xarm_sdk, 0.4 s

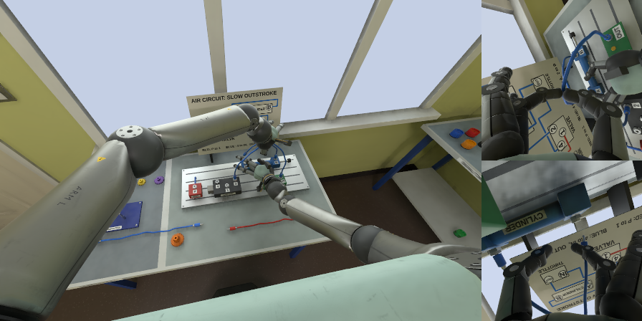R 694 -191 96, 94 15 -32, -5 95 30, 29, tips 0 -24 145, 23 103 129, 0 23 147, -23 98 133. L 661 -236 257, 49 -38 -79, -62 49 -62, 0, tips 0 11 129, 23 -82 143, 0 -7 131, -23 -82 143. Base. Camera 130 -17 845, 61 -11 -79, -18 -98 0
right.set_servo_cartesian([694.3, -190.8, 95.6, 136.3, 64.1, 142.3])
right.set_gripper_position(197)
right.move_thumb(0.0, -24.2, 144.9)
right.move_index(23.0, 102.5, 129.2)
right.move_middle(0.0, 22.7, 146.9)
right.move_ring(-23.0, 98.5, 132.9)
left.set_servo_cartesian([661.0, -236.4, 256.9, -142.0, 0.2, -128.1])
left.set_gripper_position(1)
left.move_thumb(0.0, 11.4, 129.2)
left.move_index(23.0, -82.0, 143.1)
left.move_middle(0.0, -6.5, 131.4)
left.move_ring(-23.0, -81.9, 143.3)
base.move(0.0, 0.0, 0.0)

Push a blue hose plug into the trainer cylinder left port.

right.set_servo_cartesian([706.2, -169.2, 99.0, 134.2, 65.6, 149.1])
right.set_gripper_position(198)
right.move_thumb(0.0, -24.2, 145.0)
right.move_index(23.0, 102.6, 129.6)
right.move_middle(0.0, 22.6, 147.0)
right.move_ring(-23.0, 103.7, 128.8)
left.set_servo_cartesian([661.2, -235.5, 257.0, -142.0, 0.2, -128.1])
left.set_gripper_position(0)
left.move_thumb(0.0, 8.0, 127.1)
left.move_index(23.0, -81.9, 143.1)
left.move_middle(0.0, -0.1, 127.4)
left.move_ring(-23.0, -81.6, 143.5)
base.move(-0.1, -0.2, 0.0)
